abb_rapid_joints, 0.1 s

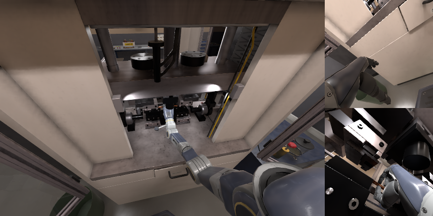R joints 3 39 -14 27 20 50 -10, 759 -209 980, 97 -9 -23, 23 -2 97, 0, tips 18 35 106, 19 55 107, 6 43 73, -10 40 65, -21 39 58. L joints 1 -53 -6 86 25 19 -23, 169 172 697, 23 0 -97, -97 -8 -23, 96, tips 15 12 123, 21 -106 124, 4 -106 125, -13 -107 122, -28 -104 102. Torso joints 655. Base. Head -15 40. Camera 114 -22 1526, 74 -20 -64, -26 -97 0
T_ROB_R: MoveAbsJ [3.3,38.6,-14.2,26.6,20.2,50.0,-10.2], vmax, fine, tool0;
T_ROB_R: g_MoveTo 0.0;
T_ROB_R: Set_thumb [17.8,34.5,106.0];
T_ROB_R: Set_index [19.1,55.0,107.5];
T_ROB_R: Set_middle [6.2,43.4,73.3];
T_ROB_R: Set_ring [-9.9,40.3,65.1];
T_ROB_R: Set_little [-21.2,39.1,58.4];
T_ROB_L: MoveAbsJ [1.1,-53.1,-6.3,86.3,25.1,19.3,-22.6], vmax, fine, tool0;
T_ROB_L: g_MoveTo 96.0;
T_ROB_L: Set_thumb [15.0,12.0,123.1];
T_ROB_L: Set_index [21.1,-105.7,124.2];
T_ROB_L: Set_middle [4.0,-106.2,125.3];
T_ROB_L: Set_ring [-12.6,-106.9,121.5];
T_ROB_L: Set_little [-28.1,-104.4,102.2];
Set_torso [654.6];
Set_base [0.0,0.0,0.0];
Set_head [-15.1,40.1];

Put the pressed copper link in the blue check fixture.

T_ROB_R: MoveAbsJ [3.4,38.2,-14.1,27.5,20.2,49.6,-10.4], vmax, fine, tool0;
T_ROB_R: Set_thumb [17.8,40.5,104.0];
T_ROB_R: Set_index [19.1,50.0,105.5];
T_ROB_R: Set_middle [6.2,43.4,70.3];
T_ROB_R: Set_ring [-9.9,40.3,62.1];
T_ROB_R: Set_little [-20.7,39.1,56.4];
